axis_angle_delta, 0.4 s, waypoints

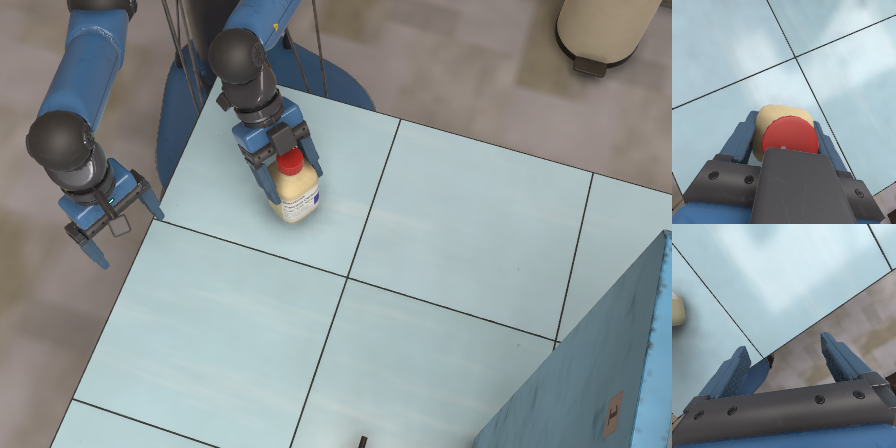R 509 -380 113, 20 8 -98, 33 -94 -1, 94. L 528 -124 86, 52 9 -85, 17 -98 0, 67. Camera 1069 -337 1237, -36 19 -92, 46 89 1

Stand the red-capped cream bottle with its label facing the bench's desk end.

right position: 0.0 0.0 0.0
left position: 0.2 0.2 1.8; rotation: 0.01 0.01 -1.00 7.5; gripper: 5.7
